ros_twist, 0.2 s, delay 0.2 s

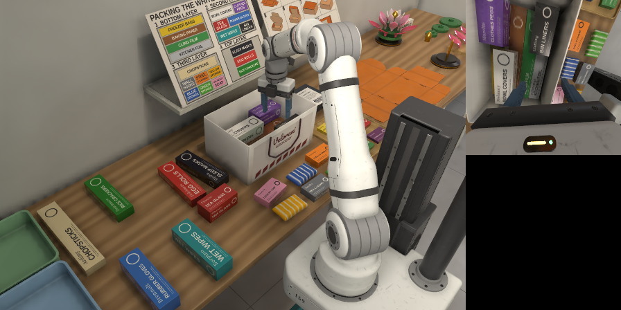R -229 -482 210, -2 8 -100, -26 96 8, 73. Base. Camera 657 221 986, -53 -54 -65, -72 70 0

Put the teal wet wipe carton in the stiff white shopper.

twist: {linear: {x: 0.231, y: 0.068, z: -0.001}, angular: {x: -0.04, y: 0.00, z: 0.65}}
gripper: {position: 0.072}
cmd_vel: {linear: {x: 0.000, y: 0.000}, angular: {z: 0.00}}
